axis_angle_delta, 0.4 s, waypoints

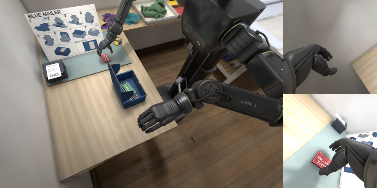R 533 -319 859, 0 1 -100, 100 1 0, 74, tips 12 -4 104, 18 82 105, 3 82 105, -11 83 102, -23 83 88. L 566 321 1173, 51 0 -86, -86 0 -51, 31, tips 13 -18 104, 18 -62 105, 3 -61 105, -11 -62 102, -23 -63 92. Base. Camera 673 421 1597, -28 -40 -87, -90 42 9

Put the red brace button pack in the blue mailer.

right position: 0.7 -1.3 -0.3; rotation: -0.42 -0.36 -0.84 0.8; thumb: 0.0 0.1 0.0; index: 0.0 0.0 0.0; middle: 0.0 0.0 0.0; ring: 0.0 0.0 0.0; little: 0.0 0.0 0.0
left position: 0.0 0.0 0.0; gripper: 3.1; thumb: 0.0 0.0 0.0; index: 0.0 0.0 0.0; middle: 0.0 -0.1 0.0; ring: 0.0 0.0 0.0; little: 0.0 0.0 0.0
base: 0.0 0.0 0.0
